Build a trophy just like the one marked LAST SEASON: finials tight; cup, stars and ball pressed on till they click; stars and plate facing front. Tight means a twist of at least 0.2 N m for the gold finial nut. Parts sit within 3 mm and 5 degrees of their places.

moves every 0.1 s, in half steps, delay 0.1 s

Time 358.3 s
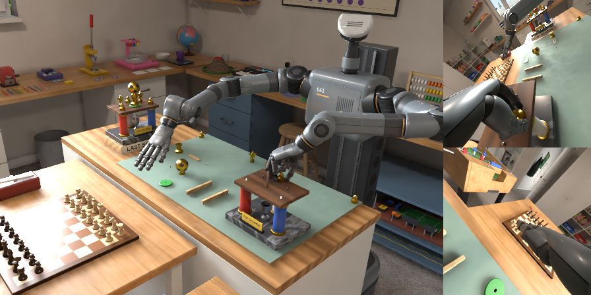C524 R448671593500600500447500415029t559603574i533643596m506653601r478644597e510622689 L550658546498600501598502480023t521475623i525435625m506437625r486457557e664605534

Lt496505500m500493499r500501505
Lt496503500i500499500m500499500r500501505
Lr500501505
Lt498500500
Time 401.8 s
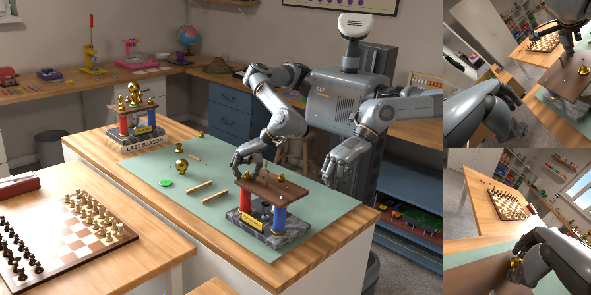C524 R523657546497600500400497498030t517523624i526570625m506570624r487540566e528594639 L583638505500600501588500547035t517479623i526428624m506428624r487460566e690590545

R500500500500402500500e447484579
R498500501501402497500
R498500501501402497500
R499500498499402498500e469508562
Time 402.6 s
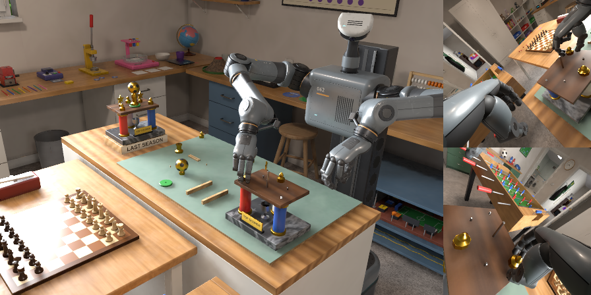C524 R523657547499600498481498402030t517523624i526570625m506570624r487540566e516593661 L583638505500600501588500547035t517479623i526428624m506428624r487460566e690590545

R499498498499428498500
R499498498500426500500e497580478
R499500498500416500500e509594456
R496504501502408499500t500504500i500496500m500497500 Le502506499
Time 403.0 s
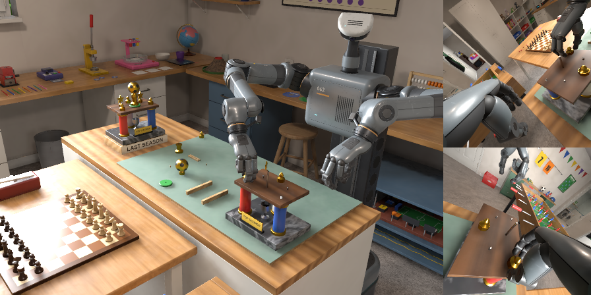C524 R523657546500600498543498410030t517523624i526570625m506570624r487540566e516607656 L583638505500600501588500547035t517479623i526428624m506428624r487460566e690590545

R499502498502414499500t500506500i499495500m500496500
R503500498502422499500i499494500m500496500
R503498501500440500500t500505500i500499500m500496501
R502500503501470502500t500500499m500496500
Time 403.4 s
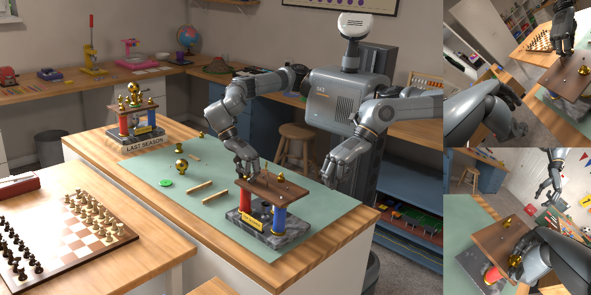C524 R523657546502600498585497447022t517527624i525567625m506566624r487540566e524610642 L583638505500600501588500547035t517479623i526428624m506428624r487460566e690591544

Rt500500499m500495500e515504483
Rm500494500
R497500499501514502500t500502500i500498500m500499500
R497500499501542502500t500507499i500495499m500498498r500500499
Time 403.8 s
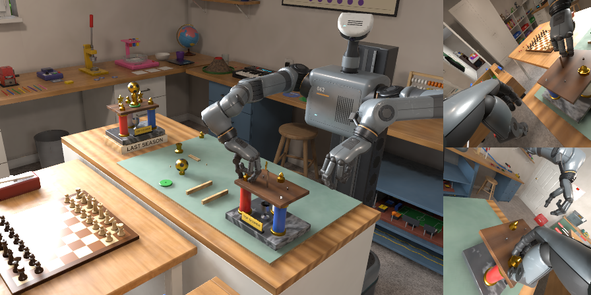C524 R523657546502600499591498458021t517526623i525567625m506562625r487540566e527611638 L583638505500600501588500547035t517479623i526428624m506428624r487460566e690590544

R499500503500562500500t501510498i500495499m500498498r500500497
R499500506499576498500t501511497i500495498m500497498
R499500503499586498500t502511497i500494498m500496498r500500497
R501500502498590501500t502513497i499491498m500494498r500500497
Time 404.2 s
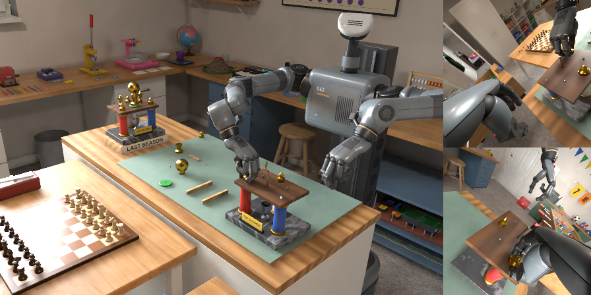C524 R523657546501600499566498425018t516529623i525566625m506561624r487540564e518612651 L583638505500600501588500547035t517479623i526428624m506428624r487460566e690590544

R501500502498586501500t503514496i499490497r500500497
R501500502497584499500t503516495i499490497m500494497r500500497
R500500500500584500500m500494497r500500497e498474511
R502500499500586500500i499490497
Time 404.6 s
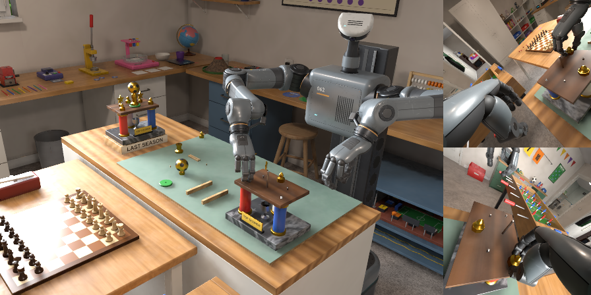C524 R523657547500600498498498400016t516530623i525566625m506560623r487540560e513606662 L583638505500600501588500547035t517479623i526428624m506428624r487460566e690591544

R502500499499590503500r500501498
R501500497499596503500
R499500498498598501500
R498500497499598503500m500495498r500501499e536500428
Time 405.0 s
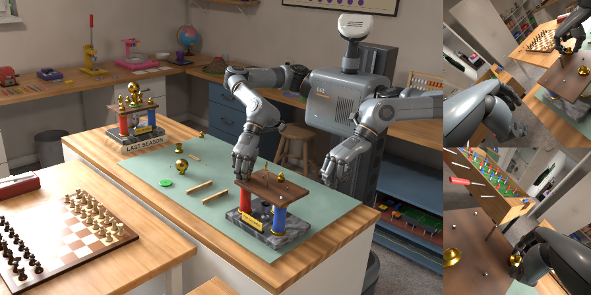C524 R523657547499600498442498419016t516530623i525565624m506559623r487541558e515605658 L583638505500600501588500547035t517479623i526428624m506428624r487460566e690591544

R498500497501600502500
R498500497501600502500e556504417
R498498497501600502500t505518495m500496499r500501499
R498500497502598503500e577504418
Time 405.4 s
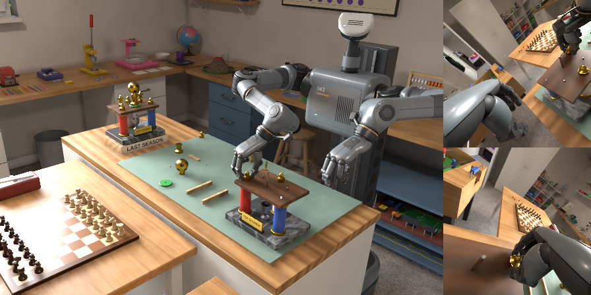C524 R523657547498600499402498480016t515529623i525564624m506559623r487542557e524606642 L583638505500600501588500547035t517479623i526428624m506428624r487460566e690590544

R498500497502594503500e586482424
R496500498501588502500e594472428
R496498498501568502500t503510498i500496499m500498499e586482445
R496498498501534502500t500501500i500499500m500499500
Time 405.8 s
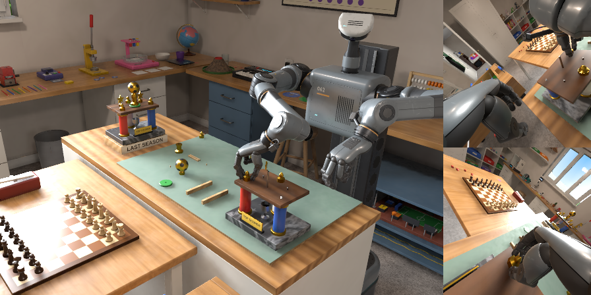C524 R524657547498600501416497554017t515529623i525564624m506559624r486543556e546603623 L583638505500600501588500547035t517479623i526428624m506428624r487460566e690591544

Rt500499500i500501500m500501500
R494498499t500498500i500501500m500501500
R496498498500500500500t501498500i500502500m500502500
R499500498t501499500i500503500m500503500
